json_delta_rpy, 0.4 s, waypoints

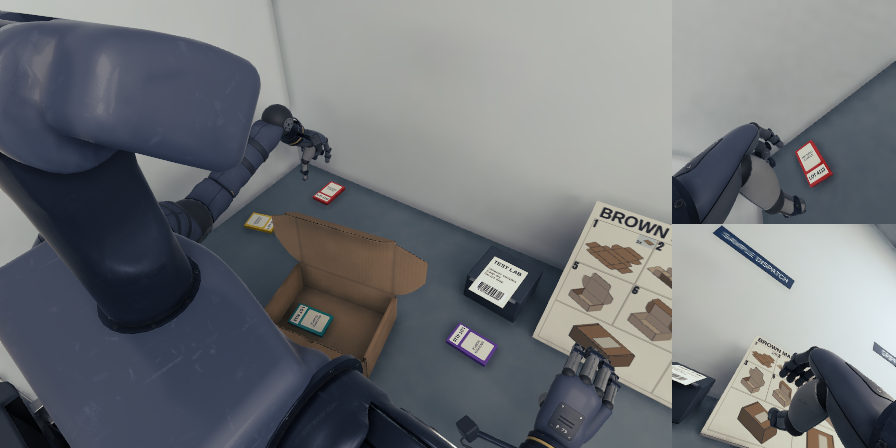R 457 -301 992, 89 7 -46, 46 -10 88, 46, tips 15 16 124, 21 77 125, 4 78 125, -13 78 122, -28 80 110. L 653 427 967, -1 6 -100, -100 -3 1, 54, tips 15 1 124, 15 -93 125, 6 -43 74, -10 -40 66, -21 -39 59. Base. Camera 3 -264 1655, 51 51 -69, 64 -76 -9

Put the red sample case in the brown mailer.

{"right": {"thumb": {"thumb_x": 0.1, "thumb_y": -0.1, "thumb_z": 0.0}, "middle": {"middle_x": 0.0, "middle_y": -0.8, "middle_z": -0.4}, "ring": {"ring_x": 0.0, "ring_y": -0.5, "ring_z": -0.1}, "little": {"little_x": -0.1, "little_y": 0.1, "little_z": 0.0}}, "left": {"position": {"x": 29.2, "y": -5.8, "z": -46.1}, "rotation": {"roll": -3.1, "pitch": -0.9, "yaw": 0.0}, "thumb": {"thumb_x": 0.1, "thumb_y": 0.0, "thumb_z": 0.0}, "index": {"index_x": 0.0, "index_y": -0.2, "index_z": 0.0}, "middle": {"middle_x": 0.0, "middle_y": 0.0, "middle_z": 0.1}, "ring": {"ring_x": -0.1, "ring_y": 0.3, "ring_z": -0.8}, "little": {"little_x": 0.3, "little_y": -0.1, "little_z": -0.4}}, "base": {"forward": 0.1, "left": 0.0, "turn_left": 0.0}}
